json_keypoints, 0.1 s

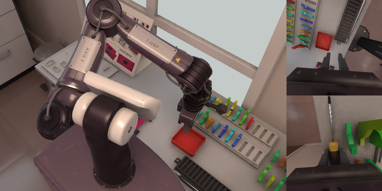R 605 -327 14, 0 0 -100, -1 100 0, 30. L 419 53 221, 1 0 -100, -97 -26 -1, 24. Base. Camera -73 -203 1038, 46 44 -77, 69 -72 0
{"right": {"points": [605.2, -327.2, 133.8, 605.4, -352.1, 13.7, 605.1, -301.7, 13.8]}, "left": {"points": [418.5, 53.0, 341.2, 398.3, 47.1, 221.1, 440.5, 58.6, 221.4]}, "base": [0.0, 0.0, 0.000]}

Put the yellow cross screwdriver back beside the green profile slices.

{"right": {"points": [605.4, -326.2, 133.5, 605.6, -357.0, 13.4, 605.3, -295.1, 13.5]}, "left": {"points": [418.6, 53.1, 341.2, 398.4, 47.3, 221.1, 440.6, 58.7, 221.4]}}
